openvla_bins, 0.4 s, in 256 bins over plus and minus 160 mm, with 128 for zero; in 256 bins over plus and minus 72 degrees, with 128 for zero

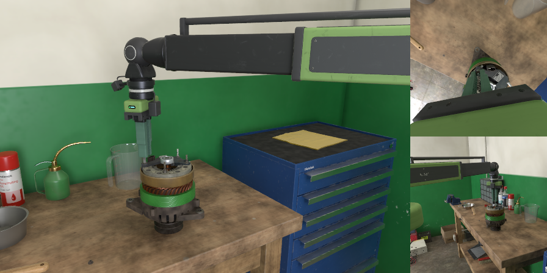R -161 40 861, 1 96 26, 26 -26 93, 11. Camera 493, 1 -97 -26

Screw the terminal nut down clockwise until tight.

128 128 127 128 128 128 59
